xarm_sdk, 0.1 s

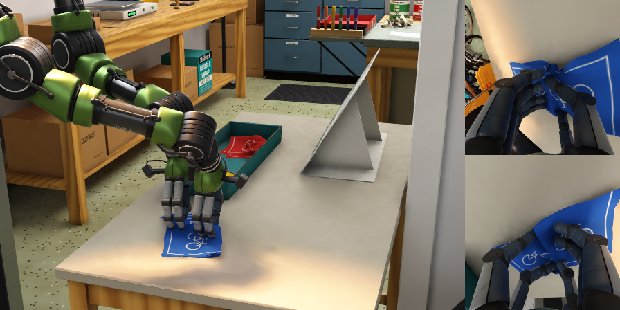R 539 25 17, 0 1 -100, 2 -100 -1, 29, tips 0 -20 144, 12 26 146, -12 25 146. L 472 0 25, 14 -53 -84, -1 85 -53, 0, tips 0 12 144, 12 -5 145, -12 -3 146. Base. Camera 1007 -1136 621, -32 89 -34, 94 33 -1
right.set_servo_cartesian([539.3, 24.8, 17.1, -179.6, -0.1, 1.1])
right.set_gripper_position(193)
right.move_thumb(0.0, -20.1, 144.4)
right.move_index(11.5, 25.9, 146.1)
right.move_middle(-11.5, 25.3, 146.0)
left.set_servo_cartesian([472.3, 0.2, 24.8, -147.6, 6.4, -175.4])
left.set_gripper_position(0)
left.move_thumb(0.0, 12.0, 143.8)
left.move_index(11.5, -5.2, 145.0)
left.move_middle(-11.5, -2.9, 145.5)
base.move(0.0, 0.0, 0.0)

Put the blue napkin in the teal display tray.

right.set_servo_cartesian([535.4, 23.5, 17.8, -176.7, 0.0, 6.2])
right.set_gripper_position(199)
right.move_thumb(0.0, -20.9, 145.2)
right.move_index(11.5, 25.7, 146.4)
right.move_middle(-11.5, 25.1, 146.5)
left.set_servo_cartesian([472.5, 0.4, 25.3, -146.2, 8.2, -173.9])
left.move_thumb(0.0, 4.3, 140.3)
left.move_index(11.5, 0.7, 142.3)
left.move_middle(-11.5, 4.1, 142.6)
base.move(0.0, -0.1, 0.0)
